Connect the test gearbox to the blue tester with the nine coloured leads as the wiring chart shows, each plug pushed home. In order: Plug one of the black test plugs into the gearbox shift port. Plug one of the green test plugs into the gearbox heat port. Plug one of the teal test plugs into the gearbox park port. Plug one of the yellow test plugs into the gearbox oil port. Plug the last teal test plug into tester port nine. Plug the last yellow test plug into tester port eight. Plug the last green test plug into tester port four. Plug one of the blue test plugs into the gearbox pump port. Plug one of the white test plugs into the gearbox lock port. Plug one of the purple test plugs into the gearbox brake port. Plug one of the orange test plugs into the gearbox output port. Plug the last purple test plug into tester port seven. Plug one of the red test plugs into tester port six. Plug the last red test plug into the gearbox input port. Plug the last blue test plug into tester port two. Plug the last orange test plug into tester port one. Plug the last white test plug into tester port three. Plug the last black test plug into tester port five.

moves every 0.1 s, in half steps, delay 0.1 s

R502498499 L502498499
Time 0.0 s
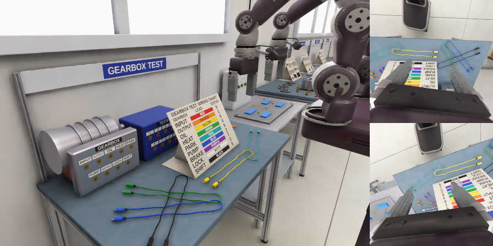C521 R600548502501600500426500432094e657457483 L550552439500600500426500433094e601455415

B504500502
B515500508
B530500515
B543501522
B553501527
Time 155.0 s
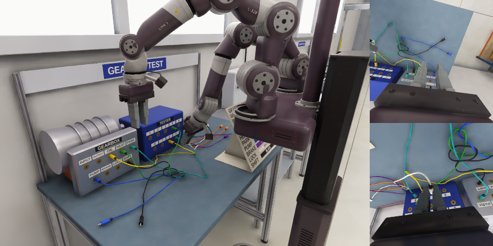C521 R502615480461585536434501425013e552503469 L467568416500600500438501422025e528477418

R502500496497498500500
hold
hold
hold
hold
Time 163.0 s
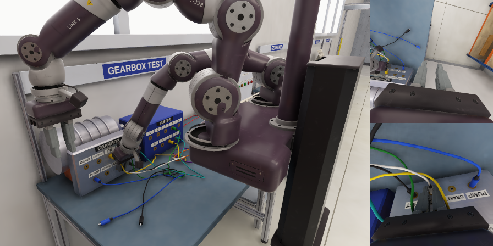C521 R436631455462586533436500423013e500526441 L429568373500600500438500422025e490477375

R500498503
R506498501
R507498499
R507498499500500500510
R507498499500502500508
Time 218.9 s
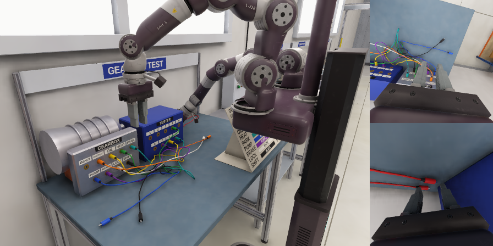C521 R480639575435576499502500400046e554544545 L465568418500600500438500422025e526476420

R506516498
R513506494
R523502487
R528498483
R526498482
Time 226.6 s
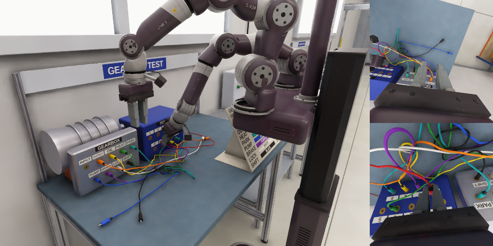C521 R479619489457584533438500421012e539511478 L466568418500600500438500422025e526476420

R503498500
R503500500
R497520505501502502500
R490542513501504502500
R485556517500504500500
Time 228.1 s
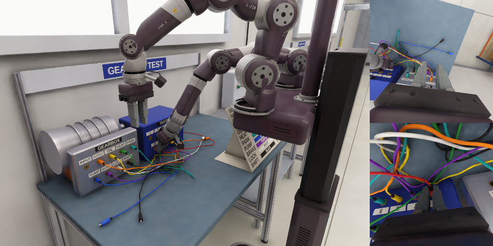C521 R472632495459584535436500423012e536527482 L466568418500600500438500422025e526476420

hold
R495498507500498500500
R490496510499498498500
R489496511
R486498514
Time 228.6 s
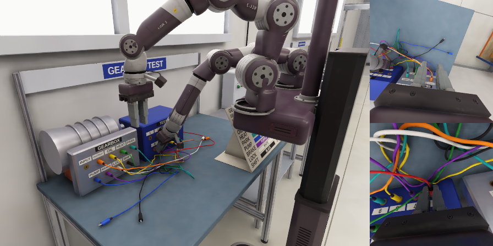C521 R471631495460585533437500423012e535527483 L466568418500600500438500422025e526476420

R486498514
R487498513
hold
hold
R498498504
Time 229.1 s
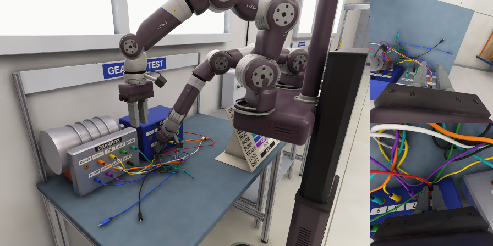C521 R470632496460585534437500423012e535527483 L466568418500600500438500422025e526476420

R504498499
R506498498
R506498498500500500513
R506498498500500500500
hold
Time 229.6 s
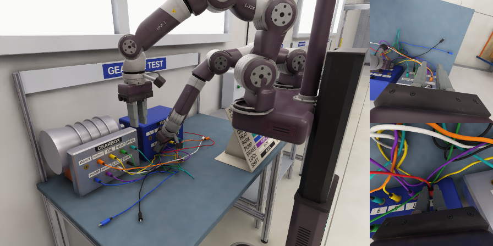C521 R470632496459585534436500423025e535527482 L465568418500600500438500422025e526476420

hold
R504498502
hold
hold
hold
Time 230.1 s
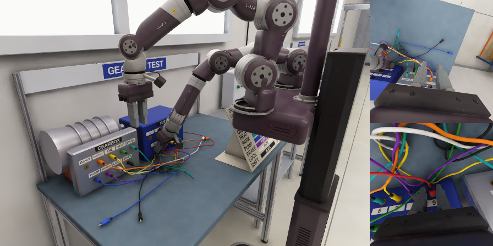C521 R471632496459585534436500423025e535527482 L466568418500600500438500422025e526476420

R523458487
R544420481
R553404499
R558410528501500502500
R558416551501498502500
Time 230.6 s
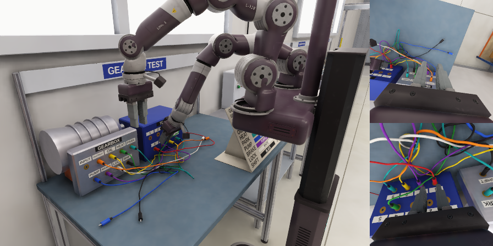C521 R479617495458584534437500423025e538512481 L466568418500600500438500422025e526476420

R557420562503498500500
R554424569503498500500
R550426573503496500500
R542432582503494500500
R535438590503494500500
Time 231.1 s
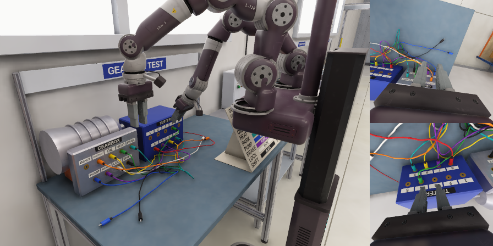C521 R492595513455583533440500420025e551486494 L466568418500600500438500422025e526476420

R524448598501494502500
R513458604502492503500
R505470610504490502500
R503478610505490503500
R500488610504488505500
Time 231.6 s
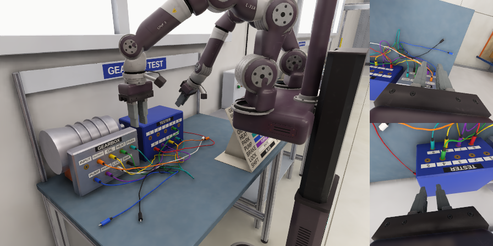C521 R495585540450581531447500415025e560480511 L466568418500600500438500422025e526476420

R499498605502488506500
R500508584504490505500
R501514560502494503500
R502518544502496503500
R502520542501494504500
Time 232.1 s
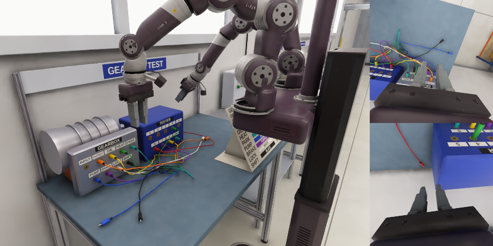C521 R494588560446579529454501411025e567492520 L466568418500600500438500422025e526476420

R496534547501492504500e466512554
R488560553501490504500
R481578556502490506500e471576556
R478590546502488506500
R476596534502490506500
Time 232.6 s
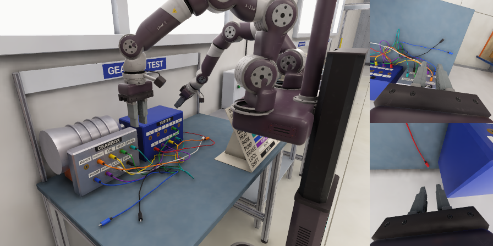C521 R490605573441577524462500408025e558504535 L466568419500600500438500422025e526476420

R473600524504492505500e472606532
R472600519504492505500e470606526
R471602515502492503500
R476584511502494503500
R488544504e494552502
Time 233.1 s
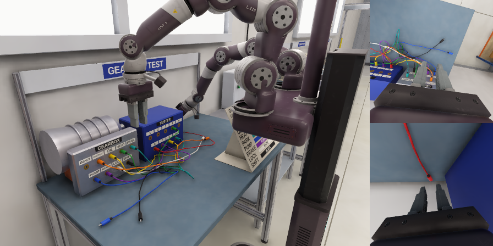C521 R483631578438575521468500405025e552531542 L466568418500600500438500422025e527477420

R498510501e527546479 Le494494499
Re520522484
Re499498498
Re483488511
Re486490508
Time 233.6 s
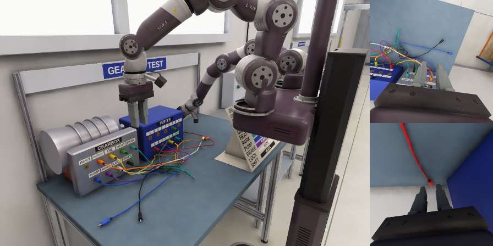C521 R483632578437575521468500405025e554535540 L466568418500600500438500422025e526476420

R500498500e489494506
Re494496502
Re497500500
Re499502498
Re499502498
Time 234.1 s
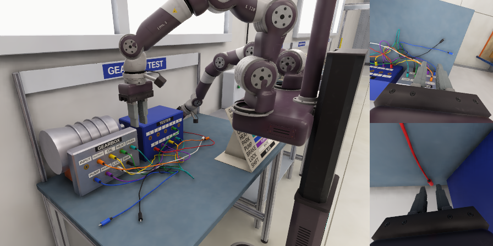C521 R482632578437575521468500405025e552533542 L466568418500600500438500422025e526476420

hold
hold
R487504506498492501500
R471510512498484501500
R468514518498480501500
R472516517500480500500
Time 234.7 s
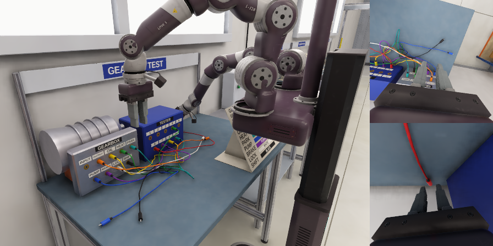C521 R478634580435575516475500403025e551537543 L466568418500600500438500422025e526476420

R486524511500488500500
R498528504
R502524499
R502516499
hold
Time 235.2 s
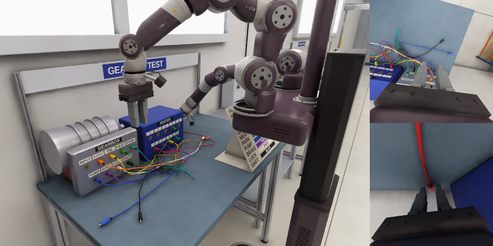C521 R475641582434575511483500402025e553551544 L466568418500600500438500422025e526476420

hold
hold
R503498498501500502475
hold
R504498499500500500500
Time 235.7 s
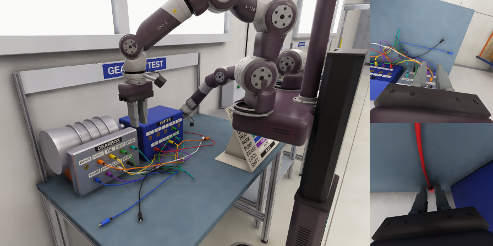C521 R475641582434574512482500402013e553551544 L466568418500600500438500422025e526476420

hold
hold
R502498499
hold
hold
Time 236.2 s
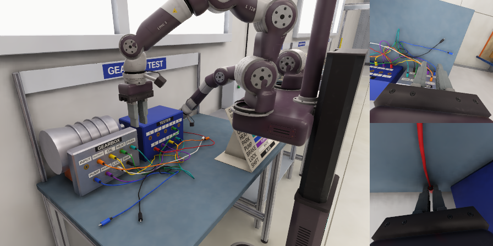C521 R475641582434574512482500402012e553551544 L466568418500600500438500422025e526476420

R518458494
R538418490500502500500
R556396487499504498500
R565404482498506497500
R571410480498506497500
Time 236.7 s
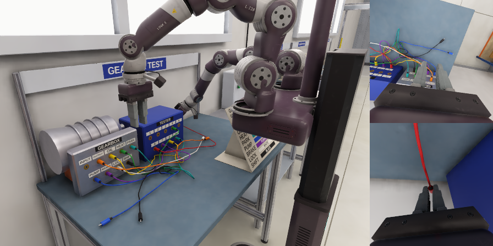C521 R484623580434574514479500402013e553524546 L466568418500600500438500422025e526476420

R574416480500506497500
R575420476500508497500
R577424472498508497500
R576424468498508497500
R574426462498508497500
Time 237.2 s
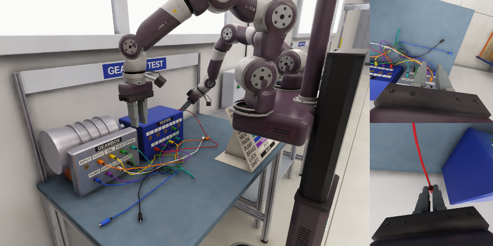C521 R503603574437575518472500404012e562496543 L466568418500600500438500422025e526476420

R570428453498510497500
R565428446498512497500
R557432437499512496500
R550434428499512496500
R536442416498512497500
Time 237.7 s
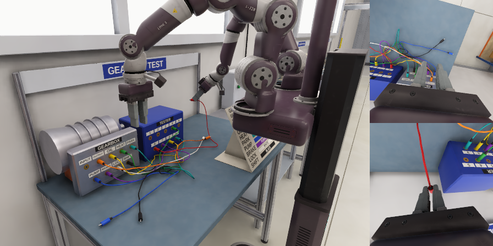C521 R519584559441577525462500407012e573475529 L466568418500600500438500422025e526476420

R518452407498512497500
R499466399498512497500
R482478397498512497500
R468490395499512498500
R460498397499510498500
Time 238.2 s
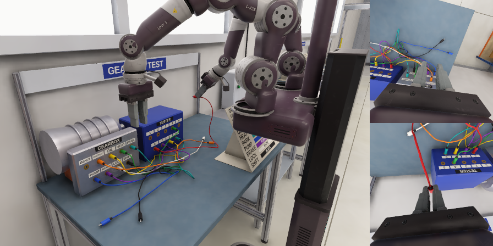C521 R517577534446579531451501413012e574467508 L466568418500600500438500422025e526476420

R455504401497510500500
R450508404497508500500
R446514405497508500500
R444518407497508500500
R445522408499508498500
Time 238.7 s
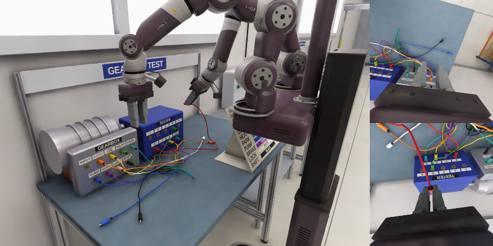C521 R504580509450580535444501417012e563471491 L466568418500600500438500422025e526476420

R444524409499506498500
R442528413497506500500
R440530415497506500500
R440530415497506500500
R444528422498504501500
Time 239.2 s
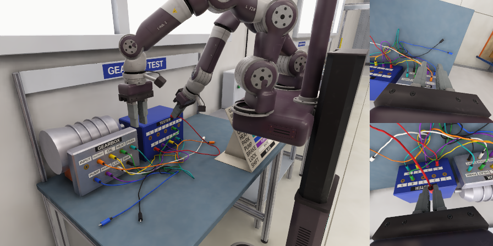C521 R488588487455581537438502422012e552483476 L466568418500600500438500422025e526476420

R465518449
hold
R500498500
R502498503498500501500
hold
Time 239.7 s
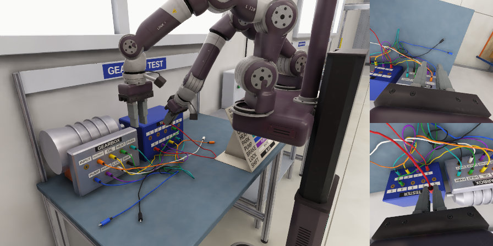C521 R483590480454581537438500422012e549488472 L466568418500600500438500422025e526476420

hold
B500503500
B500511500
B500522500
B500533500
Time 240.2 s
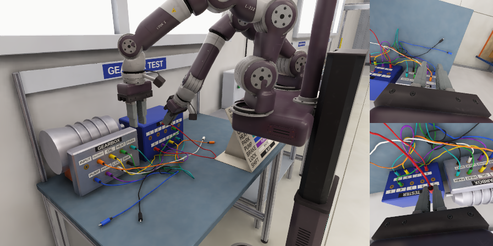C521 R481590478454581536438500422012e547488469 L464567416500600500438500422025e523476417

B500542500
B500550500
R499498496 B501556500
B501560500
B500561501
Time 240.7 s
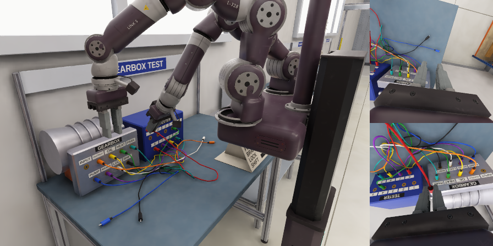C521 R466590458454581537438500422012e534488453 L448568397500600500438500422025e511476401

B500561501
B500559500
B501556500
B500550500
B500542500
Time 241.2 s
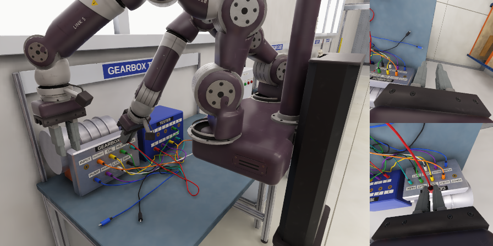C521 R445590432454581537438501422012e512488425 L428568370500600500438501421025e489476373

B500533500
B501523501
B500512500
hold
hold
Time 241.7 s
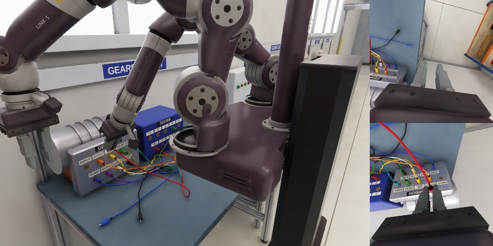C521 R438590424454581537438500422012e505488417 L421568362500600500438500421025e482476365

hold
hold
hold
hold
hold
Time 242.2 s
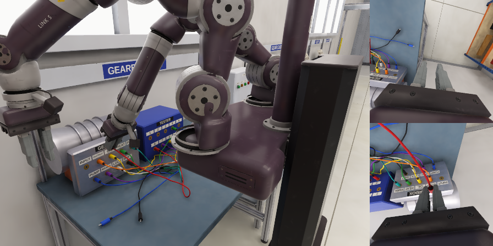C521 R439590424454581537438500422012e505488417 L421568363500600500438500421025e482476365

hold
hold
hold
R473520495504500505500
R446540489507500509500
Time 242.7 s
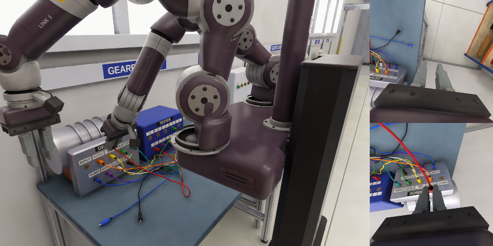C521 R437592424454580538438500422012e504491416 L422568363500600500438500421025e482476365

R433550489510500513500
R437546488508498514500
R461530492
hold
R502498499
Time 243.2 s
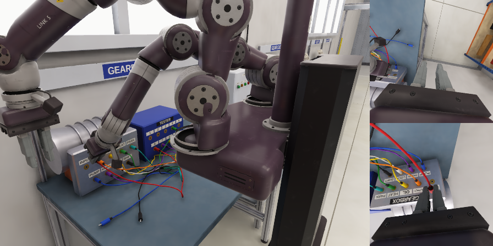C521 R424601422448574542438500422012e498506413 L421568363500600500438500421025e482476365

hold
hold
hold
R493522508
R487544513
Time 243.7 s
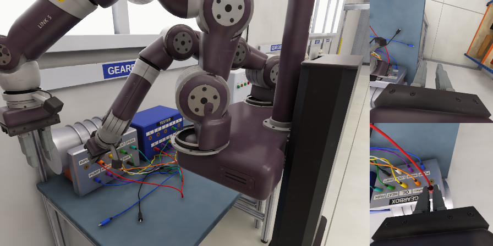C521 R424602422448574542438500422012e498506413 L421568363500600500438500421025e482476365

R485556517
R485552517
R485536517
R486516514
R489502511
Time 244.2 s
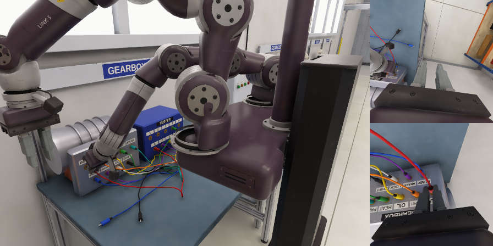C521 R419614427448574542438500422012e494519416 L421568363500600500438500421025e482476365

R492500509
R493498508500498500500
R493498508
hold
hold
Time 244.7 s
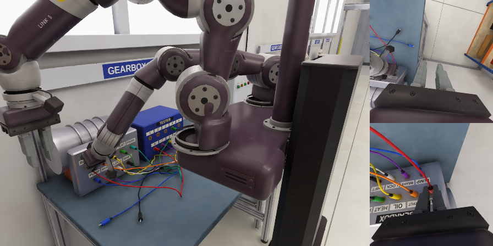C521 R417614428448575541438500421012e493521417 L422568363500600500438500421025e482476365

hold
R495496507498500501500
R490496510497500500500
R487496513
R487496513
R487498513
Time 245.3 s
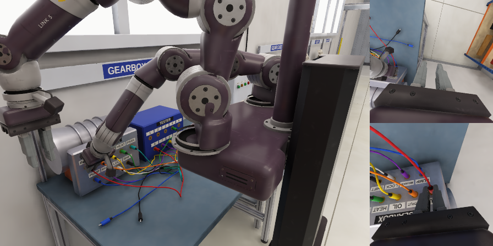C521 R416614428449576539439500421012e493521419 L422567362500600500438500421025e482476365

R486498514
hold
R492496509
hold
hold
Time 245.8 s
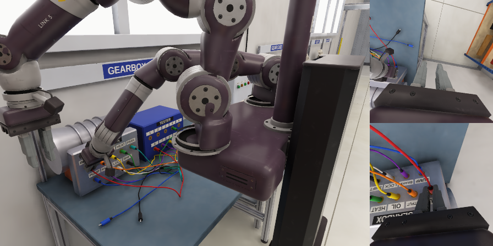C521 R416614429449576539439500421012e492521419 L422568362500600500438500421025e482476365

R498496504
R504496499
R506496498
R506496498502500499513
hold
hold
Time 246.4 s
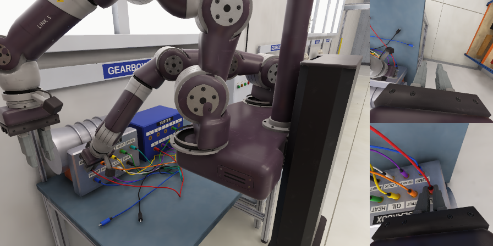C521 R416614429449576540438500421025e493521418 L421568363500600500438500422025e482476365

hold
hold
hold
hold
R526466482
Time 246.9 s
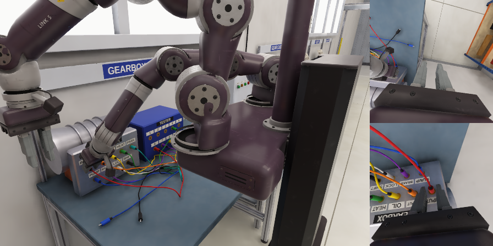C521 R416614429449576540439500421025e493521418 L421568363500600500438500421025e482476365

R548438464498496501500
R549442459499484498500
R540470463499472496500
R530488467498466494500
R525494470497464492500
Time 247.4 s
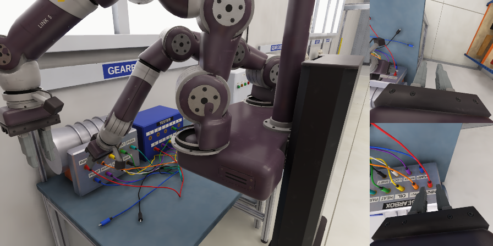C521 R424604421445576534447500415025e497506415 L422568362500600500438500421025e482476365

R523496471497464492500
R526496472497464492500
R528496471497464492500
R528500471498462491500
R526506472498462491500
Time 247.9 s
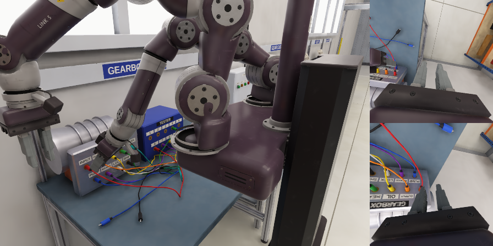C521 R431603412442581512481500402025e501498418 L421568363500600500438500421025e482476365

R526510472498464491500
R526514472499464493500
R528518468499464493500
R530524467499464493500
R531526468501464494500
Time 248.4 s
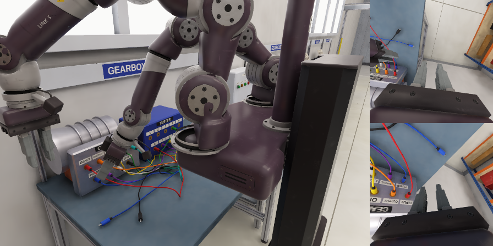C521 R437608404448585493514500401025e503500419 L421568363500600500438500421025e482476365

R526528475501468494500e515530506
R521524481501474494500
R516524482501476494500
R516532482502472496500
R513542484502466496500
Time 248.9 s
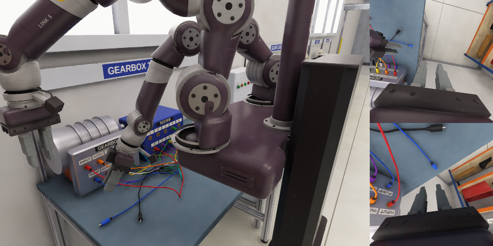C521 R442614399455587483536501407025e503504420 L421568363500600500438500421025e482476365

R510548490502464496500
R505550496500462497500
R498550501500462497500
R497550505502464496500
R497534505502476499500
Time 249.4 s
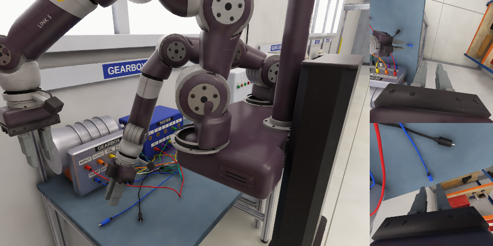C521 R443628397467590470566500425025e492516422 L421568363500600500438500421025e482476365

hold
hold
hold
R503498500
R501500502500498500500
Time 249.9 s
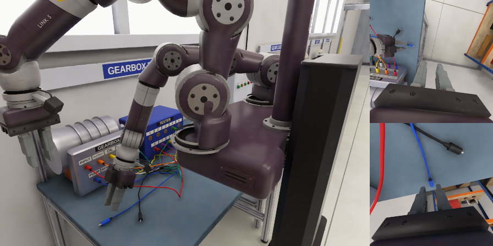C521 R442631397469590468572500430025e492518423 L421568363500600500438500421025e482476365

hold
R503498500500500500500
R503498500
R493512491
R482532481
